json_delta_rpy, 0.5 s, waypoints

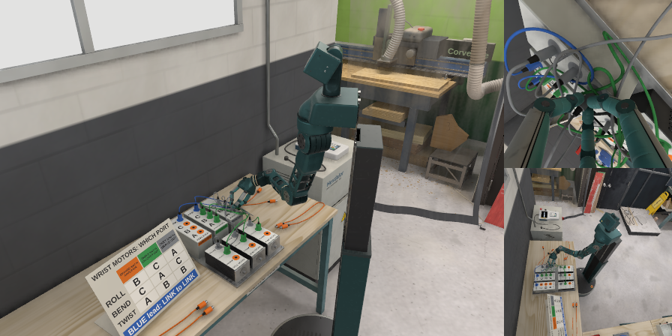R 481 -233 143, 51 47 -72, -85 39 -34, 9, tips 0 -16 152, 7 4 149, -13 8 152. Base. Camera -25 1326 1252, 22 -85 -48, -97 -24 -2

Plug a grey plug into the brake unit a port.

{"arm": {"position": {"x": 0.9, "y": 0.4, "z": -0.1}, "rotation": {"roll": 0.1, "pitch": 0.0, "yaw": 0.0}, "grip": 0.00, "thumb": {"thumb_x": 0.0, "thumb_y": 8.3, "thumb_z": -3.6}, "index": {"index_x": -3.8, "index_y": -2.1, "index_z": -1.6}, "middle": {"middle_x": 9.7, "middle_y": -5.8, "middle_z": -4.9}}, "base": {"forward": 0.1, "left": 0.0, "turn_left": 0.0}}
